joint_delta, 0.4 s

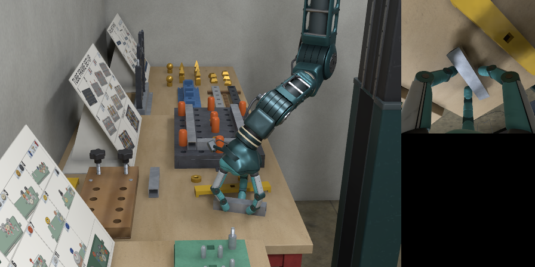R joints -56 -8 93 -31 -58 -127, 286 220 -18, 0 0 -100, -97 -23 0, 47, tips 0 -32 153, 27 16 152, -27 16 152. Torso joints 837. Base. Camera 425 1305 599, -4 -93 -37, -100 4 1

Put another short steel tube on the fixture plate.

R499500500499501501483t500511499i491495500m508495500 B500500500
